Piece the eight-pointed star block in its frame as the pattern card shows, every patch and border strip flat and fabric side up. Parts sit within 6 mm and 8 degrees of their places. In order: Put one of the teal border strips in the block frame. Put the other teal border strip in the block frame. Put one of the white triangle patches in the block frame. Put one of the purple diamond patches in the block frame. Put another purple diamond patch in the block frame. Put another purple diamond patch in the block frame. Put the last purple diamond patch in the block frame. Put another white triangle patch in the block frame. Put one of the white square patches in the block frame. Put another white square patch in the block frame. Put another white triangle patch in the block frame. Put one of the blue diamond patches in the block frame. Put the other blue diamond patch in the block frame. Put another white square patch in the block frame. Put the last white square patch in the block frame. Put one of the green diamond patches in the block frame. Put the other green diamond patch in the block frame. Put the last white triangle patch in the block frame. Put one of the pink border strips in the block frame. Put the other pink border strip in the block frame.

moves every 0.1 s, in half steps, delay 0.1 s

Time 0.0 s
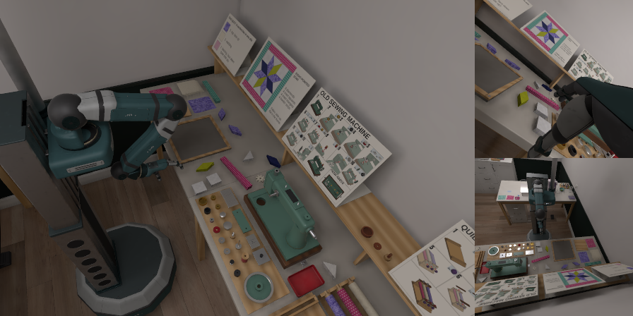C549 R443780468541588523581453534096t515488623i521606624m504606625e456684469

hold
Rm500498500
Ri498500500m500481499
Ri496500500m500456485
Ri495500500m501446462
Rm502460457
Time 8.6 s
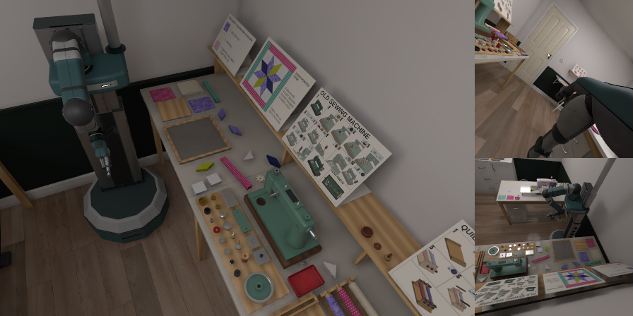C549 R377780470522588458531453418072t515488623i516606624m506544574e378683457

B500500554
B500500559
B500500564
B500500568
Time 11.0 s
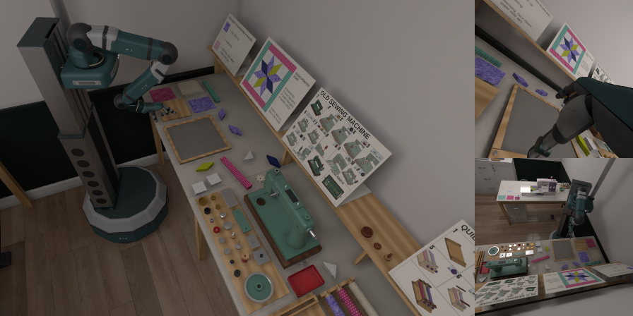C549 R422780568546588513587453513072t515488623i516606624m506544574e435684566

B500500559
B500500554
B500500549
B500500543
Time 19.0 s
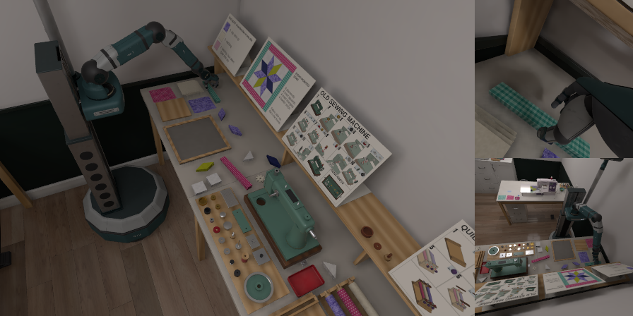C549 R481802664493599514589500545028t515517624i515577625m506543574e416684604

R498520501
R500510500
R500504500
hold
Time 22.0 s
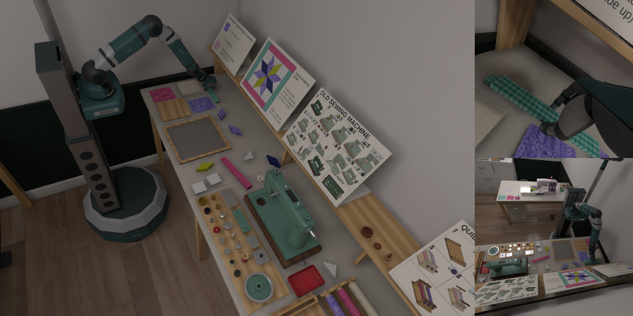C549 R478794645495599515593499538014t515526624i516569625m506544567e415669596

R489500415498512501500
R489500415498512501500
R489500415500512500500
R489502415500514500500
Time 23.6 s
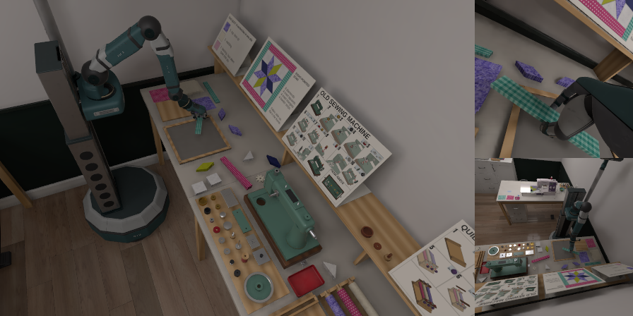C549 R467795576501599516600500494014t515526624i516569625m506544567e420657563

R489498411498520501500
R487498412498520501500
R485500417500520500500
R483504418500522500500
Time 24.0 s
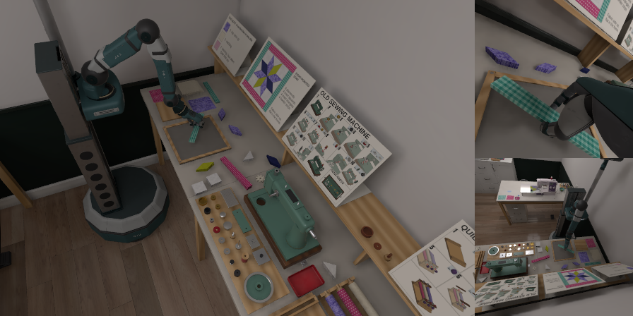C549 R465795559504599516598500479014t515526624i516569625m506544567e420656553

R486510419500520500500t502505499i500495499m500501499
R488528433500516500500
R492544451498512501500
R499544472
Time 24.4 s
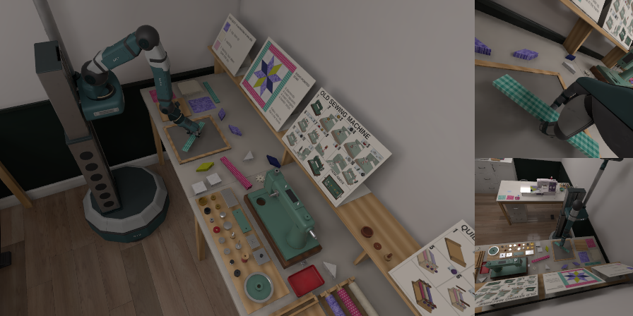C549 R462800546505599515595500468015t517526624i515569625m506544566e423661545

R501532488
R500516496t499504499
hold
hold
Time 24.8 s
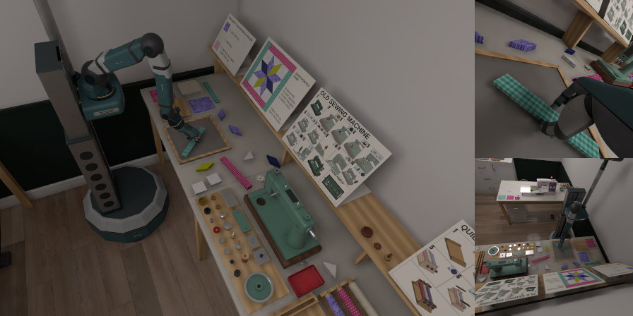C549 R462804544505599515594500467015t516526624i515569625m506544566e425665544

R500500500
hold
R500504500500502500500
R502508499502504499500i500496499
R505506496505508498500m500500501
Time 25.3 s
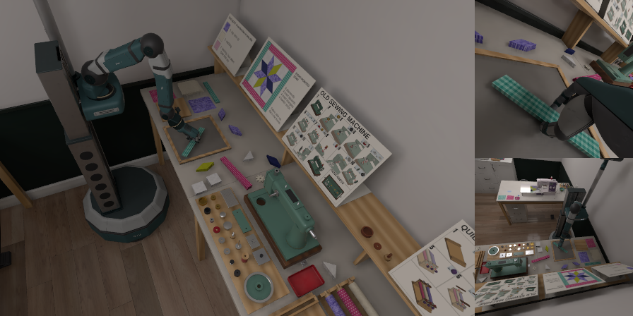C549 R462805544506599515594500466015t516526624i515569625m506544566e426666543

R510502493507512497500
R511500491509516496500t500504499
R510500489511516495500
R510500487511516495500
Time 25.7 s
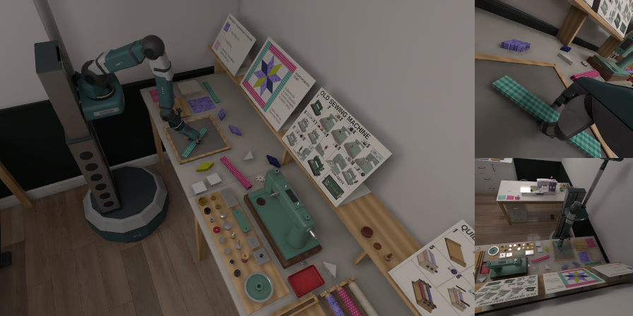C549 R464806543509597520591500458015t516526624i515569625m506544567e426667542

R510500487511516495500
R509500485510516493500
R507500486510516493500
R507500486510516493500
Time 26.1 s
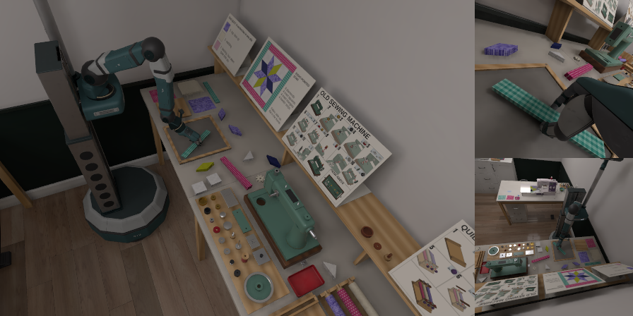C549 R467805541516595526585500447015t516526624i515569625m506544567e427669540

R508500488510516493500
R507500486510516493500
R507500486509516491500
R506502484509516491500
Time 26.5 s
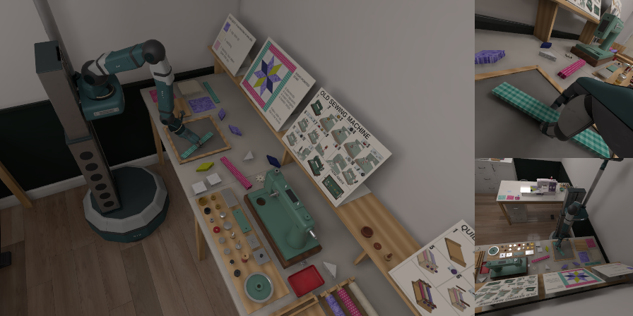C549 R469805538524592530578500438015t516526624i515569625m506544567e427670538

R506502484509516491500
R504500485509514491500
R505500487509514491500
R503502488509514491500
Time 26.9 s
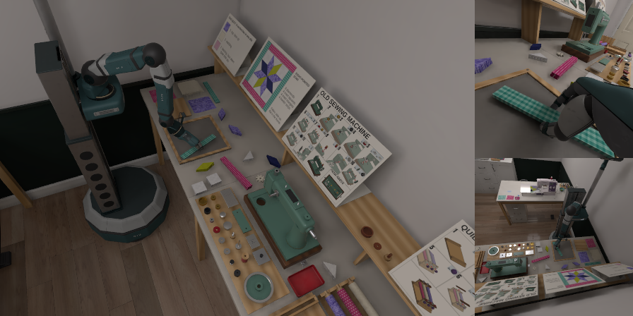C549 R470805535533588533571500430015t516526624i515569625m506544567e428673536

R503502488509512490500
R501502488506510493500
R502500490504506494500
hold
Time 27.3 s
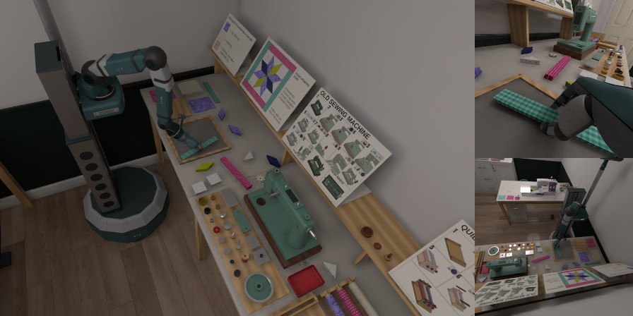C549 R471806533540584535565500424015t516526624i515569625m506544567e429675534

hold
hold
R499500498502502499500t499503500m500499501
R501500497503504497500
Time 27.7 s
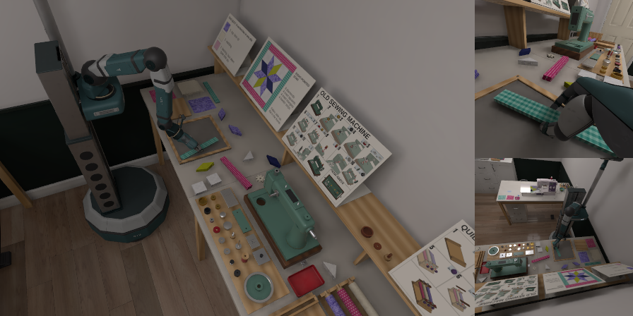C549 R471805532542584535564500423015t516526624i515569625m506544567e429675534

R502498495506508493500
R503496492507510490500
R504498489509510490500
R504500489509510490500
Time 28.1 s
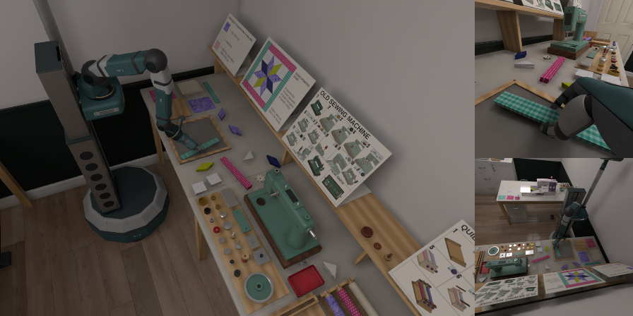C549 R472805531549579536559500419015t515526625i515568625m506543568e429677533

R502502490508510488500
R500502491508510488500
R500502491508510488500
R500502489508510488500
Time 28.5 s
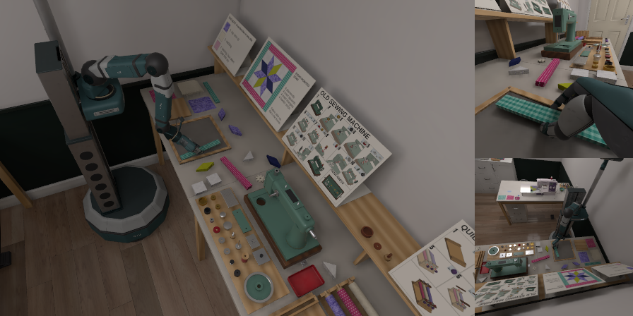C549 R473805529558573536553500415015t515526625i515568625m506543568e430681532

R500502489508510488500
R501502488507508486500
R500502491505508487500
R500502491506508489500t501505499i501499500
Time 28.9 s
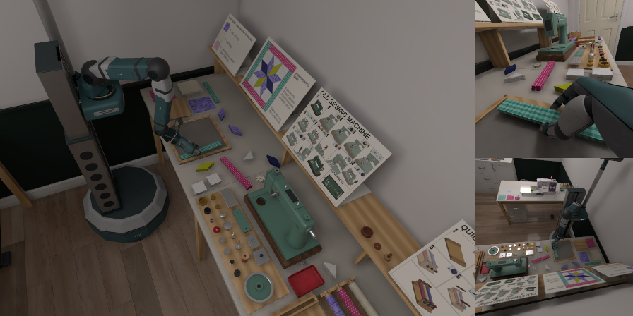C549 R473805527567565536548499412015t515524625i515567625m506543568e431685530

R501504493505506491500
R502504495504504494500
hold
hold
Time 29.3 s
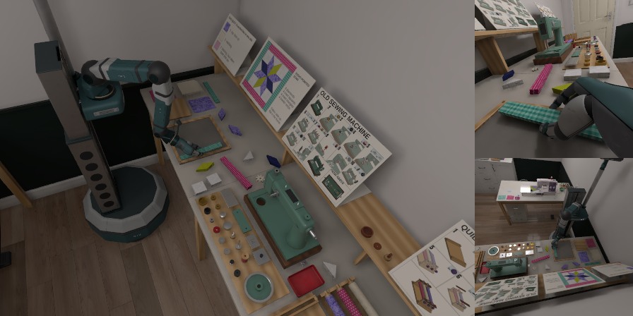C549 R473805526571561535545500411015t515525625i516567625m506543568e432688529

hold
R502502499
hold
R502500499
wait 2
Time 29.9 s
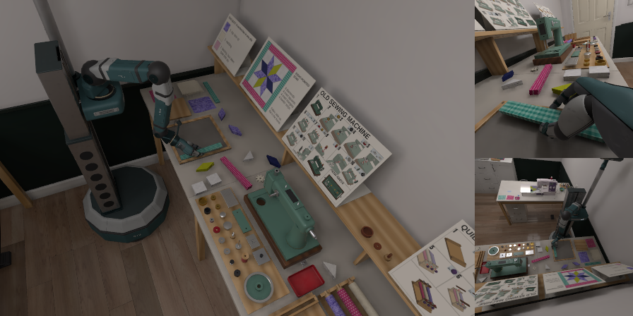C549 R474805526571561535545500411015t516525625i516568625m506543568e432688529

R500502500500500500500
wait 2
Rt500502500i499499500
Rt499500500i499500500
Rt500498500i500502500
Rt500496500i500505500
hold
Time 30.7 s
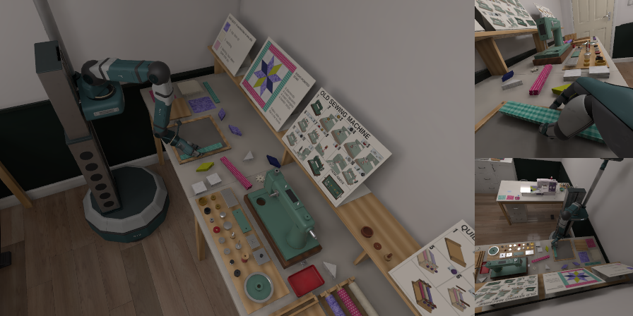C549 R474805526571561535545499410018t515523625i516568625m506543568e432688529

R500500500
hold
Ri500503501
hold
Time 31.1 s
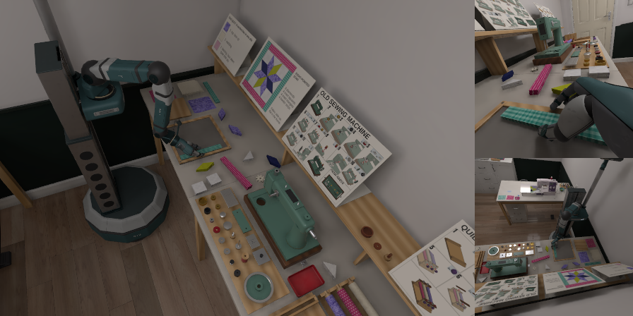C549 R474805526571561535545500410022t515520625i516572626m506543568e432688529

hold
R502500499498498501500i500502500
R503500501496498500500
R503500501491496500500
R501500502488494499500t500499500i499499500m500500502
R501500502487492499500m500500504
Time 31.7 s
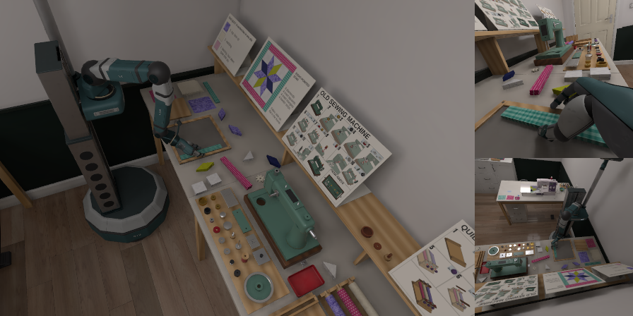C549 R474805526570562534547495412023t515520625i516574626m506543568e432688529

R501500502487492499500
R502498499488494499500t500500499m500500503
R504498498491496500500m500500502
R503500497494498501500t500501500
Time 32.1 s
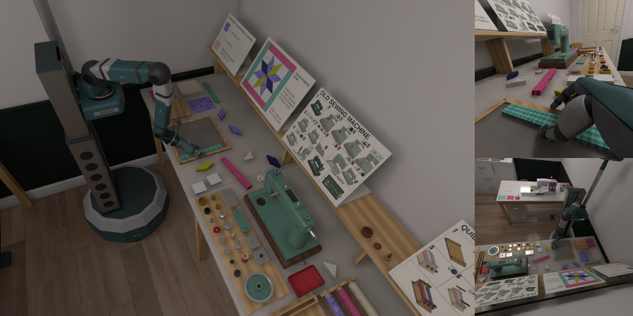C549 R474805526569565531551487415023t515520624i516573626m506543572e432689529

R502500495
R502500495
hold
hold
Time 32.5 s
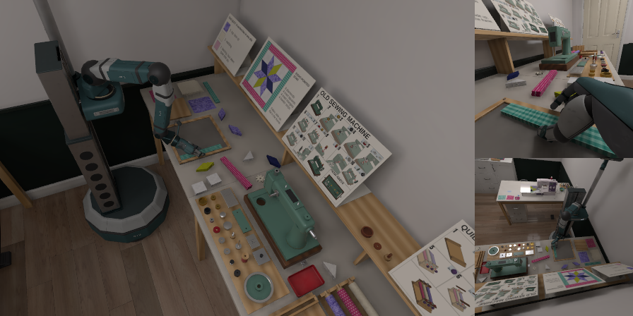C549 R475805525569566531551486415025t516518625i516573626m506543573e432689529

Rt499503499
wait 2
R501500497t499504500
R502500495
Rt498505500
R503498497t498506499
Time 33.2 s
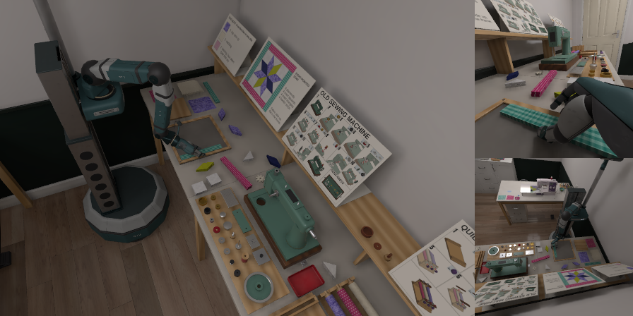C549 R475805525569566530551486415026t516517625i516573626m506543573e432689529

hold
R501500497t498507499
Rt499508499
hold
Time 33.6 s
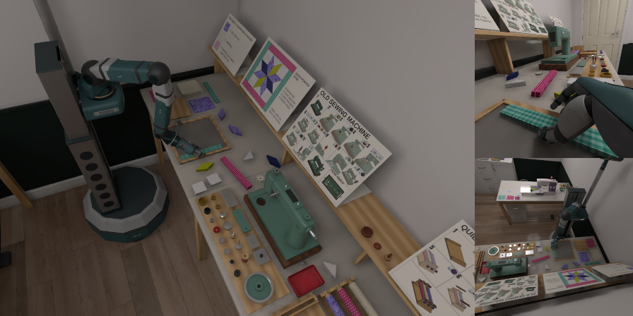C549 R475805525569566530551486415025t515517625i516573626m506543573e432689529

Rt499509499
hold
Rt499510498
hold
R502498499t499511498
R500484504
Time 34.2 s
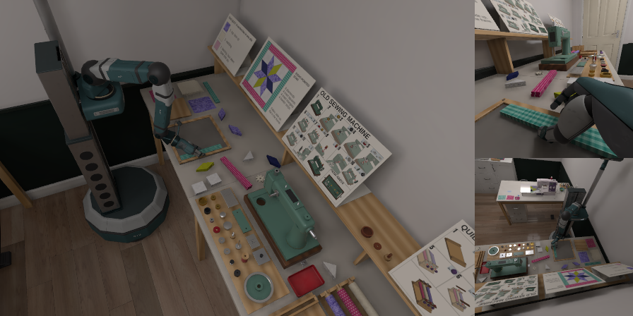C549 R475805525569566530551486415024t516519624i516573626m506543573e432689529

R499468513500498500500t498511499
R500448529500494500500t498509499
R503438542498488501500t499502500
R506452563495482504500t501494501m500500501
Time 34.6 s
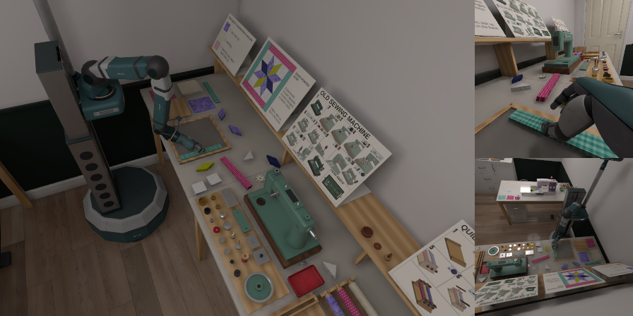C549 R475795530567566533555486417014t514529623i516573626m506543573e430679533

R509476584493476510500t501489501i499503500
R511490594490472511500i500503500
R507494595490470511500
R504496594489470509500i500501500
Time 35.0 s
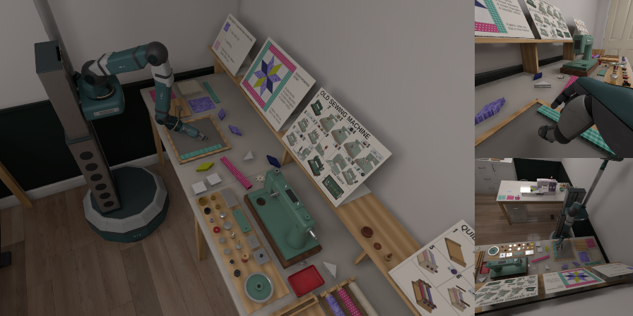C549 R476792548555573540570485430026t515518624i515576626m506543574e429672544

R504496594489472509500
R506498593489472509500
R505500596489470509500
R506502598489470509500
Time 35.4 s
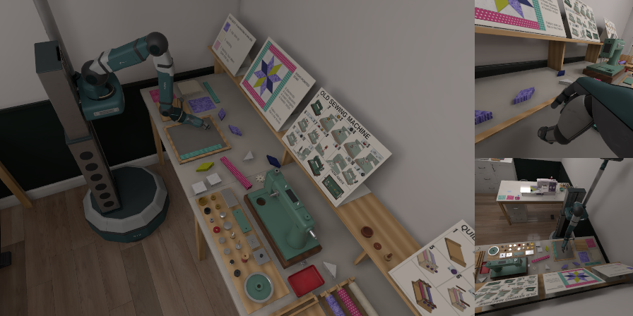C549 R477792567542580544584485448027t515518624i515576626m506543574e427668556

R508502597489472509500
R508500597490470507500
R504500599490470507500
R505500601488470507500
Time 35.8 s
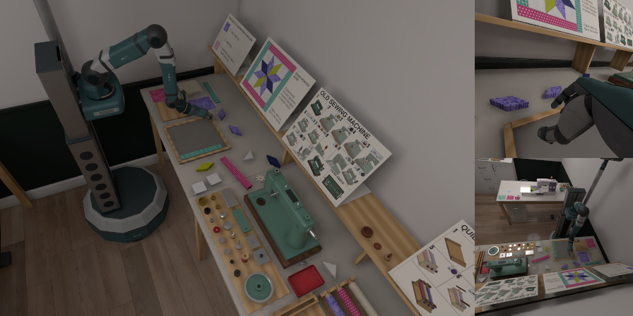C549 R478792586528585544594486467027t515518624i515576626m506543574e425666568

R505500601488470507500
R504498599487472506500
R504498599489472505500
R506498598489472505500
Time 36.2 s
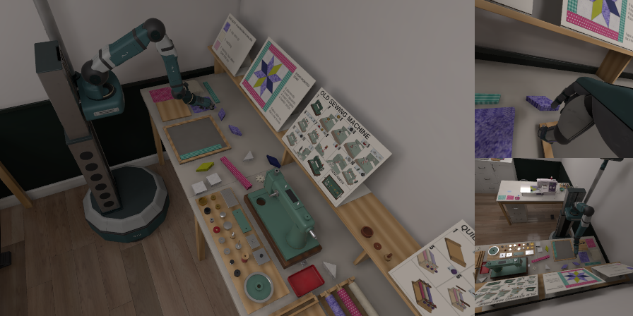C549 R478793606515590540599489489027t515518624i515576626m506543574e421664578

R506498598487472506500
R506498598487474506500
R504500599488474503500
R504500599488474503500
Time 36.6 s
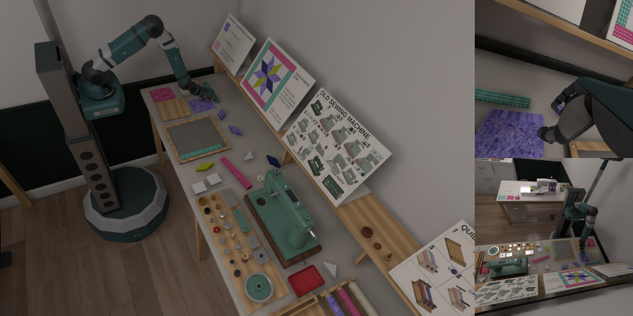C549 R480793626504594534599492509027t515518624i515576626m506543574e418666587

R502500600488474503500
R504496599488476503500
R503498597488476503500
R503500595488476503500
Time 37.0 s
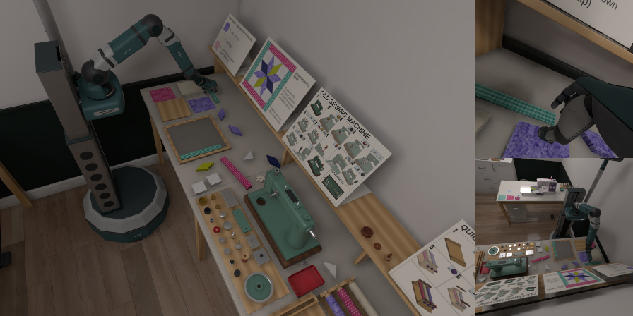C549 R481793646497597525596496527027t515518624i515576626m506543574e416670595

R502502593489476500500
R500518579491480500500
R497536558494486501500
R499544533
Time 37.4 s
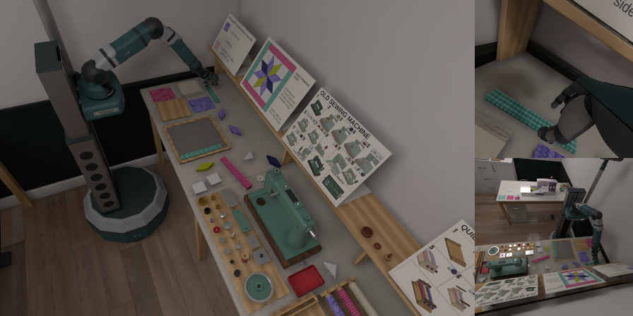C549 R481797662492598517591500541027t515518624i515576626m506543574e415678603

R501538513500498500500
R501522502
hold
hold
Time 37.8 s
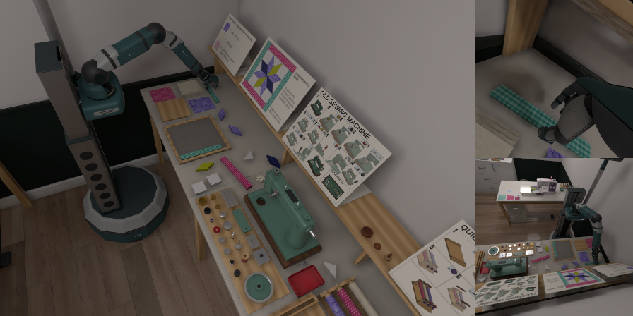C549 R481802663492598517591500542027t515518624i515576626m506543574e416683604

hold
R500502500
R500506500
R501508502
R501510502
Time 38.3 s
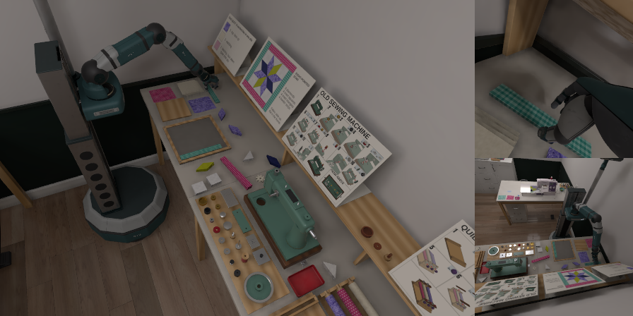C549 R481803663492598517591500542027t515518624i515576626m506543574e416684604

R500510500
R502510499
R502512499
R499514498
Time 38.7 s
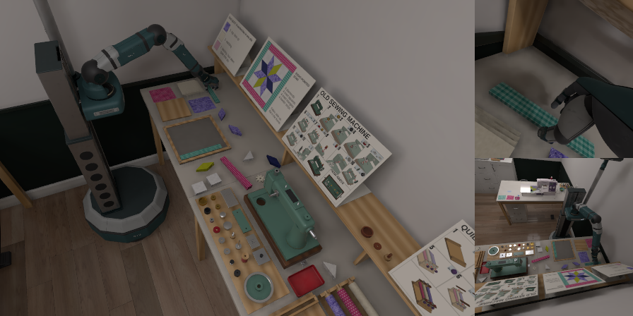C549 R481805664492598517591500542027t515518624i515576626m506543574e417686605

R499512498
R500508500
R500506500
R500504500
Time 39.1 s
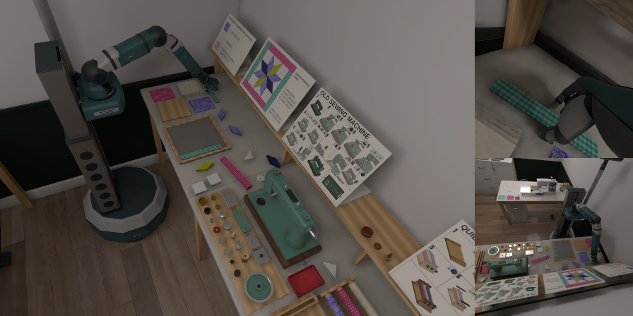C549 R481807664492598517591500542027t515518624i515576626m506543574e417687605

R500502500
hold
hold
R500502500
hold
R500500500
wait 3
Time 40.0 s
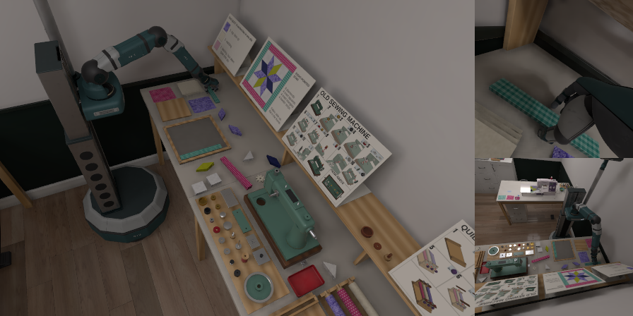C549 R481808664492598517591500542027t515517624i515576626m506543574e417688605

Rt501499500
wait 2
R498500501
Rt500501500i500498500
Rt500505500i500495500
Ri500495500
Rt500504500i500494500
Rt500504500i500494500
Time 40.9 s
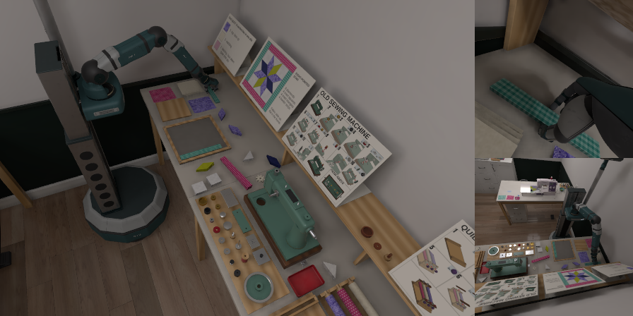C549 R481808664492598517591500542021t516521624i515571626m506543574e417688605

Ri500494500
Rt499504500i500494500
Rt499500500i500498500
R499500498t500503499i501495498m500500499
Rm500500497
